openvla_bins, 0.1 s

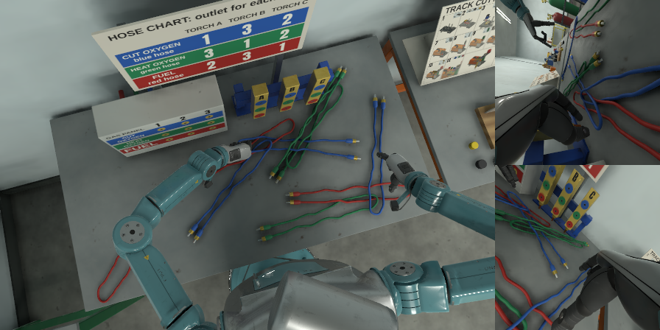R 434 21 1157, -1 19 98, -26 -95 18, 72, tips 15 -12 123, 16 105 124, 6 44 74. L -27 -69 1242, -1 -38 92, -100 9 2, 7, tips 15 -31 125, 15 -62 125, 6 -44 74. Base. Camera 1274, 0 -19 -98

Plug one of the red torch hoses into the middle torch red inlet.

128 128 128 128 128 128 191 128 128 128 128 128 128 128 128 128 127 127 136 128 128 128 19 128 128 128 128 128 128 128 128 128 128 128 128
